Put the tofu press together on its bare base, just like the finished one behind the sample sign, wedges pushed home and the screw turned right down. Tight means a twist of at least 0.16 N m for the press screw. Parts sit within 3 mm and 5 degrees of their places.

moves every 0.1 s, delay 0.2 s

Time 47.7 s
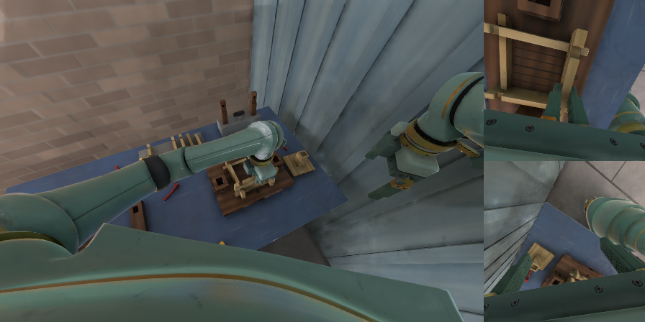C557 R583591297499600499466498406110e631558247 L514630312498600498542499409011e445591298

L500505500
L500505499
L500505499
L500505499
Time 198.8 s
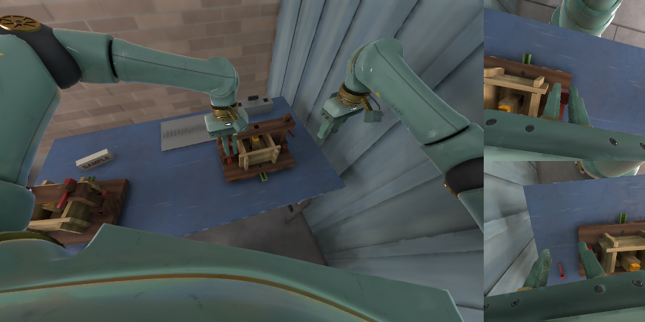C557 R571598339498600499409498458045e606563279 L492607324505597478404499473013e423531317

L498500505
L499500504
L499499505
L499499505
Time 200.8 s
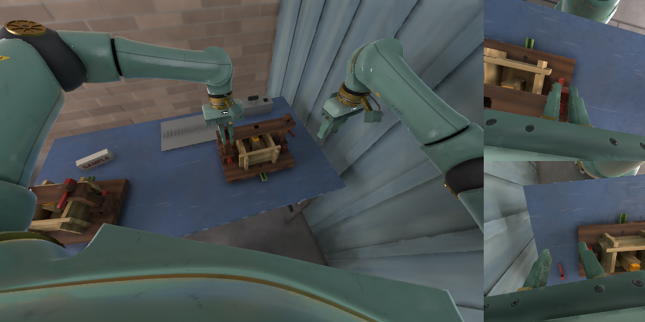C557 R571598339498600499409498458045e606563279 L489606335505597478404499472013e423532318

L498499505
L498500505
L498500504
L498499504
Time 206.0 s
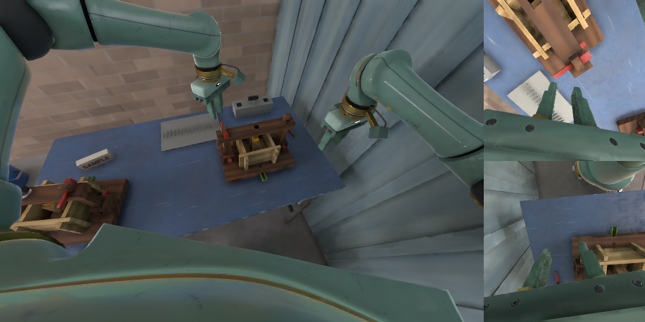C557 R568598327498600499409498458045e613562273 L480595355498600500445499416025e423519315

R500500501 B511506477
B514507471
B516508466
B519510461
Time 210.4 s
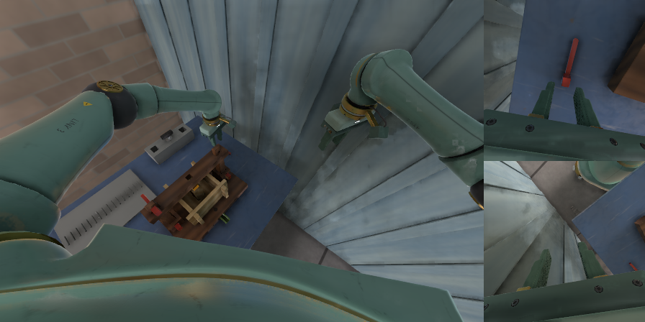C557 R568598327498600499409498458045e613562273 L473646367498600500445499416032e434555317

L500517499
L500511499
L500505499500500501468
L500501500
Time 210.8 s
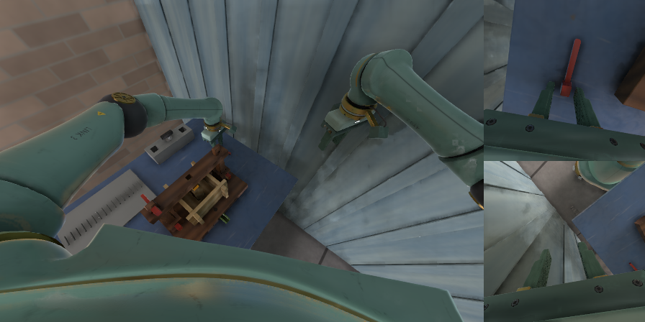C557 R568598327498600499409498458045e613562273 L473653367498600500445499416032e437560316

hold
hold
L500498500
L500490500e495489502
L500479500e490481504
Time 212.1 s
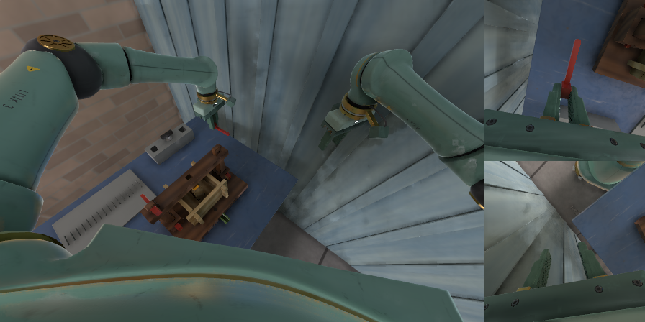C557 R568598327498600499409498458045e613562273 L473617366498600501441499419013e426537318

L508464481500529500500
L509476479499535500500
L510487478499537501500
L510494477499538501500
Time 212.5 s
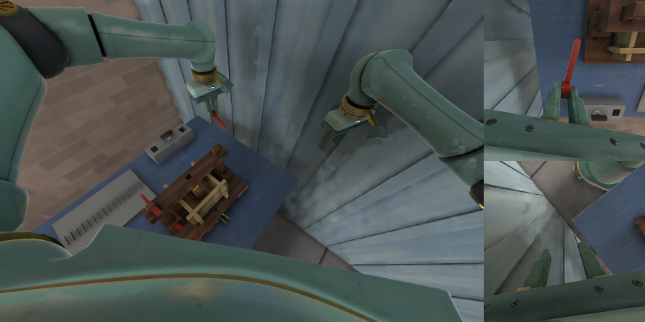C557 R568598327498600499409498458045e613562273 L476599360498600502416500446013e421526317

L510497477499538500500
L510498477500538500500
L510499477500537500500
L510499476500537500500
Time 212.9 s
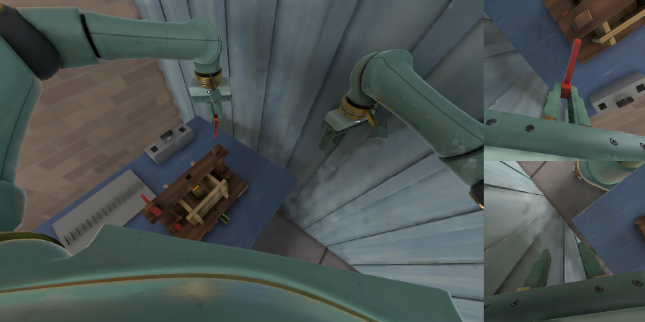C557 R568598327498600499409498458045e613562273 L480596350499600502400499502013e418526316

L511498477500537500500
L511498477499537500500
L510498477499537500500
L510498477500538500500
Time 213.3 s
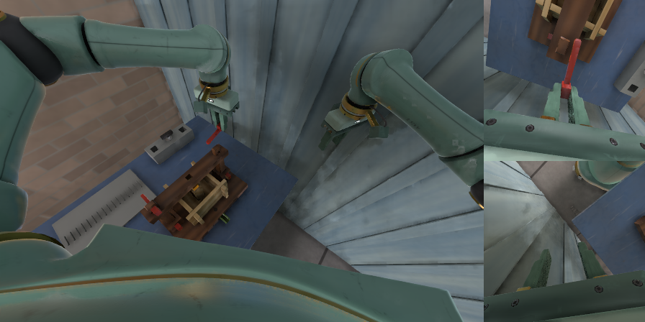C557 R568598327498600499409498458045e613562273 L484595341500600503417498556013e417529316

L510498477500538500500
L510498477500537500500
L511498477500537500500
L511498477500537501500
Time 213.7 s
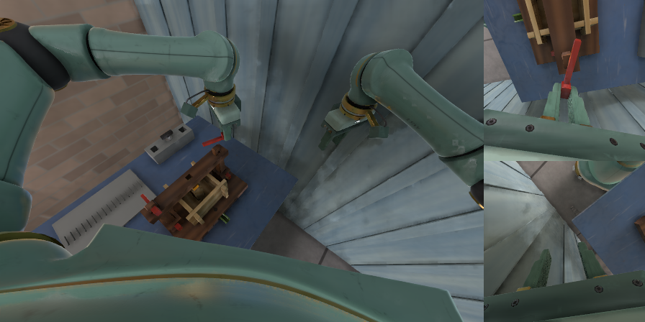C557 R568598327498600499409498458045e613562273 L489594331502600503462498592013e418531316

L510499477500537501500
L510500478500537500500
L509503479499535500500
L509508480499532500500
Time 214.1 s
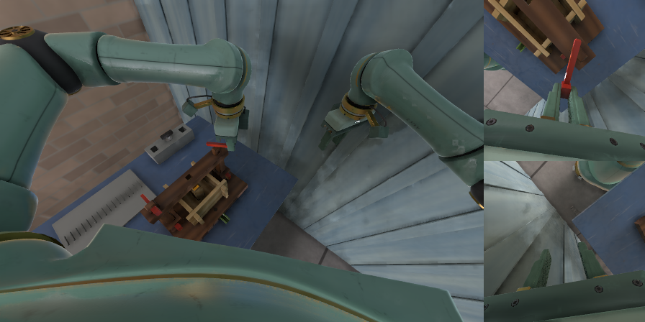C557 R568598327498600499409498458045e613562273 L494594321502600501519498598013e422534317

L507518484500525500500
L504525489500518500500
L502525494500509499500
L501520498500503499500
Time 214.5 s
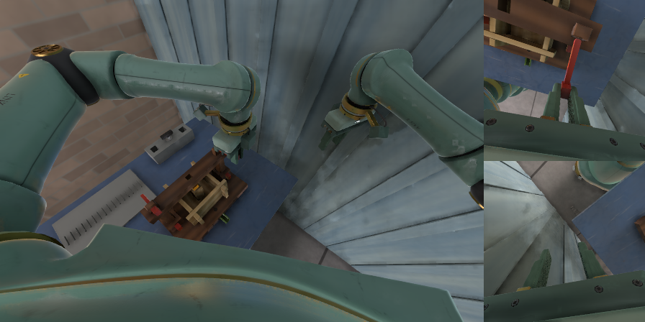C557 R568598327498600499409498458045e613562273 L498600314502600500559499581013e425540318

L500511499
hold
hold
hold
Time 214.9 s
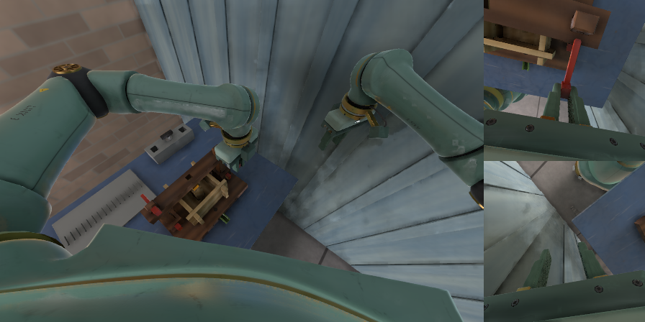C557 R568598327498600499409498458045e613562273 L499607313503600499564499577013e426547318

hold
L500500500
L501500500
hold
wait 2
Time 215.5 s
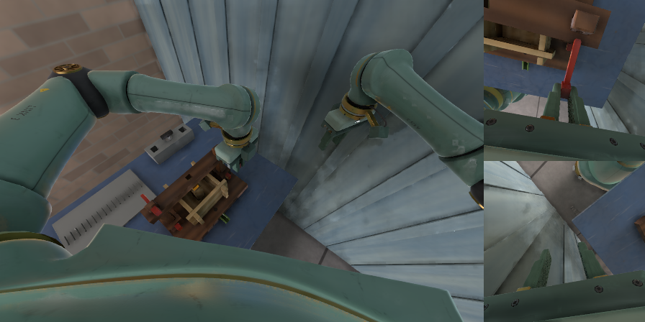C557 R568598327498600499409498458045e613562273 L499607313503600499563499577013e426547318

L499500501
L497500503501500500500
L496500504501499500500
L496499503
L496499502
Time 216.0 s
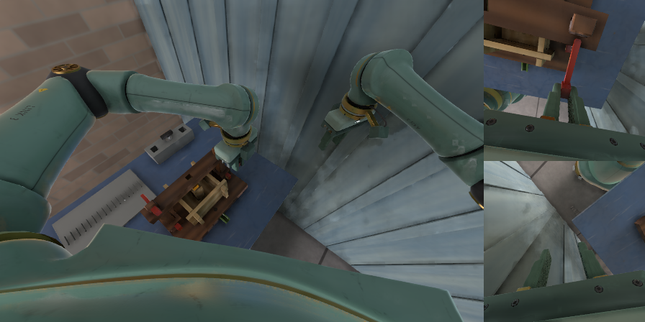C557 R568598327498600499409498458045e613562273 L498607314503600500563498578013e425547318

L496500503
L496500503500500501500
L496500503
L496499503
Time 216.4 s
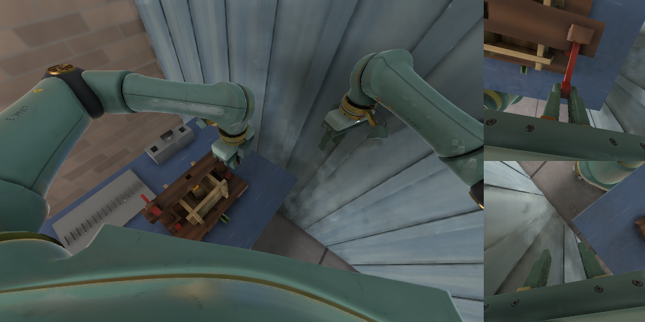C557 R568598327498600499409498458045e613562273 L496607315503600500563498578013e424547317

L495499503
L495499503
L496500503
L496500503
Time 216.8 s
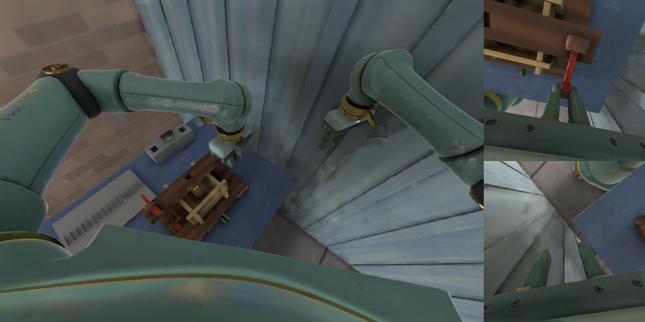C557 R568598327498600499409498458045e613562273 L494607317502600500563498578013e422547317

L496499503
L496499503
L496499503
L496499503
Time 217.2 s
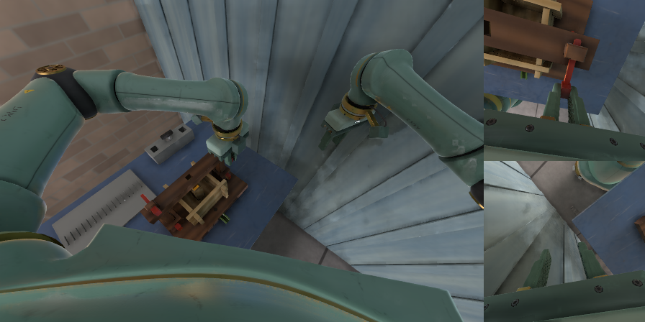C557 R568598327498600499409498458045e613562273 L493607318502600500563498578013e420547316

L496499503
L496500503
L496500503
L496499502
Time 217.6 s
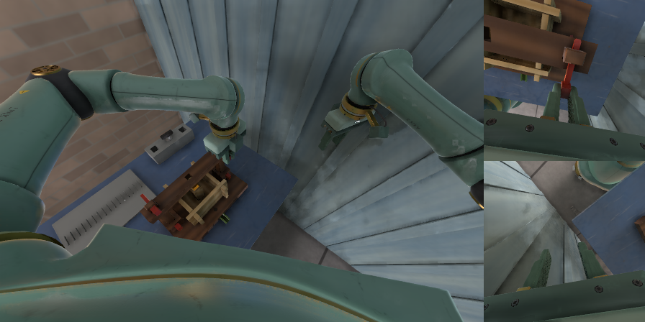C557 R568598327498600499409498458045e613562273 L491607320502600500563499578013e419547316

L496499502
L496499503
L496499503
L496499503
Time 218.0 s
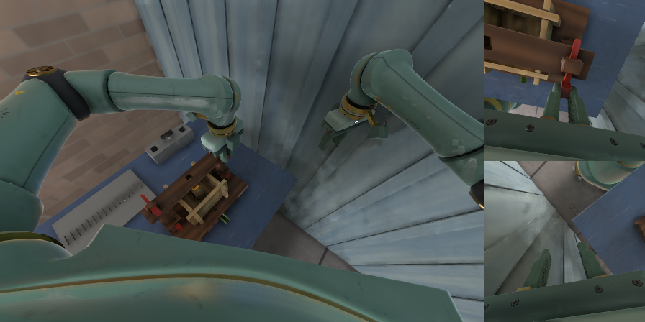C557 R568598327498600499409498458045e613562273 L489607321502600500563498578013e417547315

L496500503
L496500504
L496499503
L496499503
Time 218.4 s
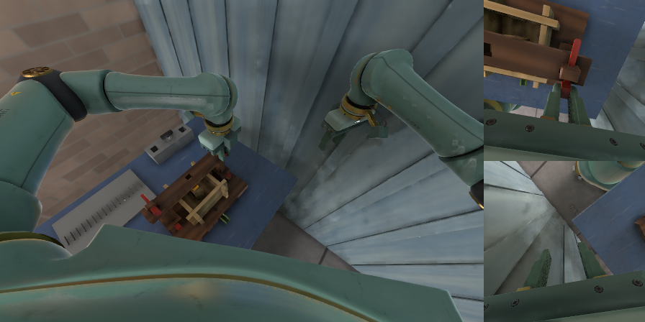C557 R568598327498600499409498458045e613562273 L487607323502600500563498578013e415547315

L496500503
L496500502
L498500501
L499500501
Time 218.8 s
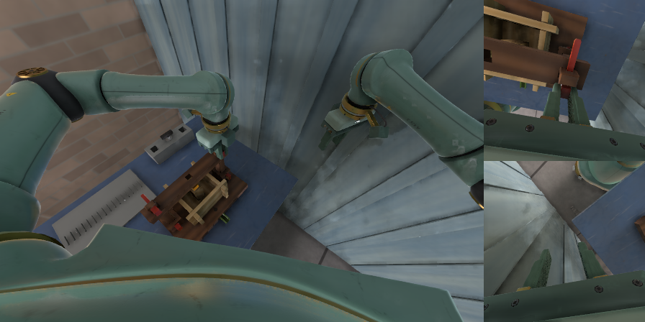C557 R568598327498600499409498458045e613562273 L486607324502600500563499578013e414547314

hold
hold
L500500499
L501500499
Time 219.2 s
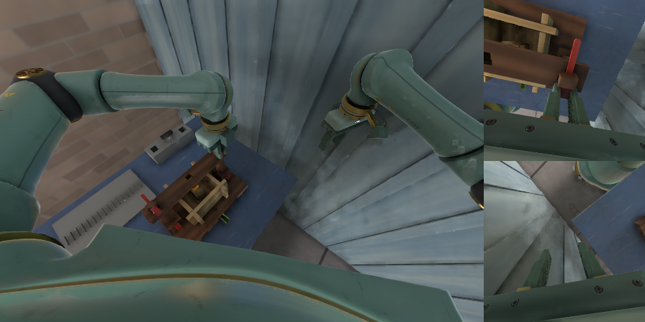C557 R568598327498600499409498458045e613562273 L485607325502600500563499578013e413547314

hold
hold
L500499499500500500515
L500499499500500500512
hold
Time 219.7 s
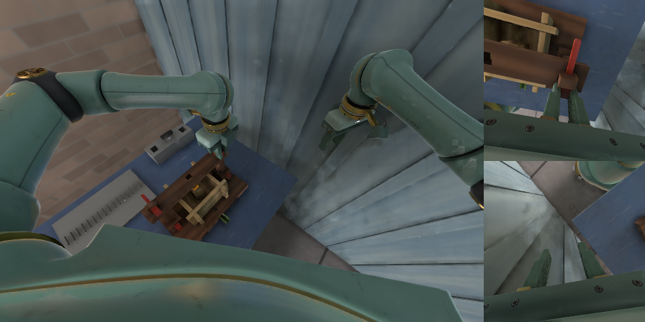C557 R568598327498600499409498458045e613562273 L485607324502600500563499578013e414547314

L500493500
L500483500
L499474500
L497470501500498500500
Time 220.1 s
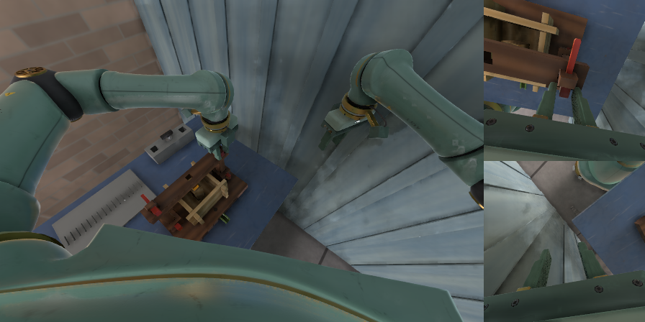C557 R568598327498600499409498458045e613562273 L486606324502600500563499578025e414546314

L490477506500493500500
L480489513500487500506
L470503521500480500500
L461514527500474500505
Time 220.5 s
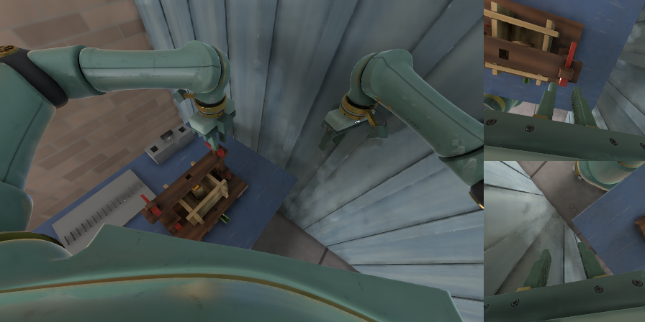C557 R568598327498600499409498458045e613562273 L483595326502600501559498581025e411538314

L456520530500470500500
L454521531500469500500
L454522530500469500500
L454523531500469500500
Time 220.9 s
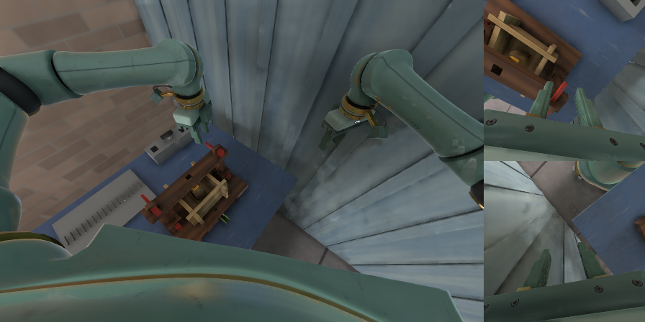C557 R568598327498600499409498458045e613562273 L467600337502600501525498597036e401540308

L454523532501468500500
L454523532501468500500
L454522532500469500500
L455522532500469500500
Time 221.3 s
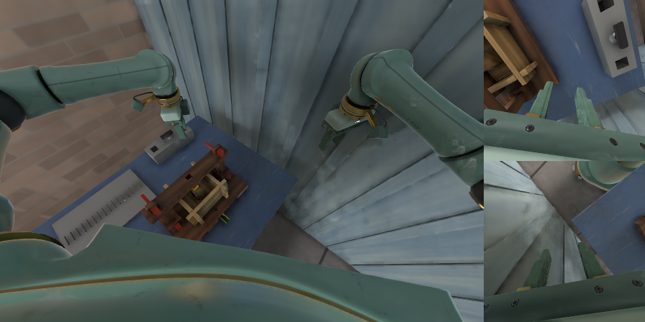C557 R568598327498600499409498458045e613562273 L446610351502600502477499597036e393544303

L458521529501471500500
L465519524501476501500
L476517517501484501500
L489517509501492500500
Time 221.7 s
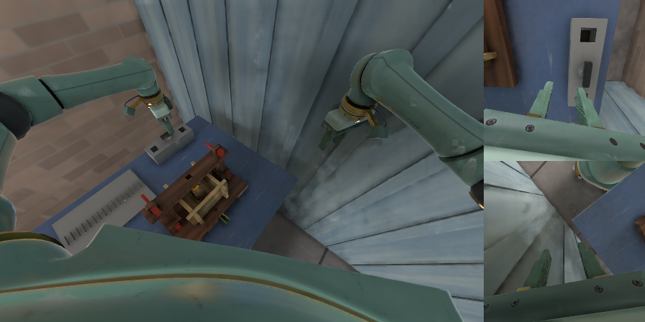C557 R568598327498600499409498458045e613562273 L426620364501600501435500576036e393548302

L497511503501497500500
L500504500
hold
hold
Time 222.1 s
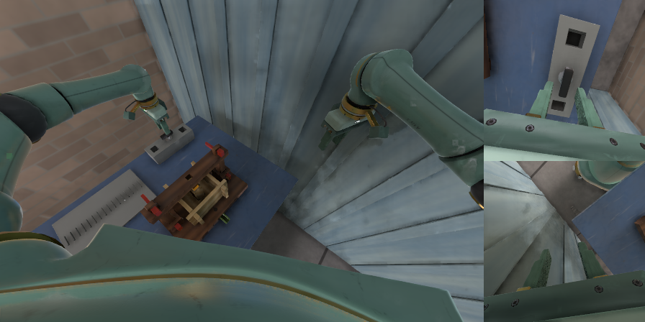C557 R568598327498600499409498458045e613562273 L419627369501600502423499564036e396551303

hold
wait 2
L501499500
hold
hold
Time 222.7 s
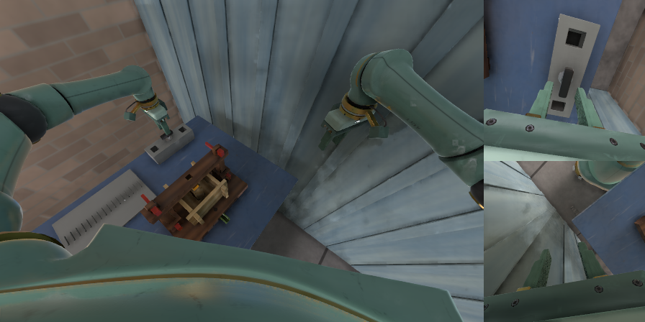C557 R568598327498600499409498458045e613562273 L419627369500600502424499564036e395551303

L500507500
L500515499
L499517499
L498515499
